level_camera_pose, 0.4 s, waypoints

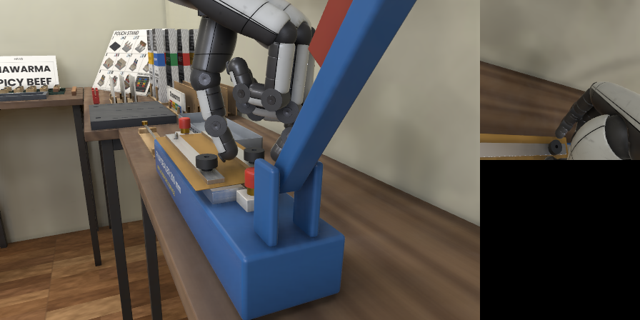R 15 104 377, -1 100 1, 99 1 -12, 18, tips 22 38 177, 22 94 178, 9 61 105, -14 57 93, -30 55 84. Base. Camera 205, 0 31 95, 100 0 0
R504526344499600501599501488018t500500500i500500500m500500500r500500500l500500500 B500500500

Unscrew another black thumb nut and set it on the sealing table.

R504526344499600500578501437018t499500500
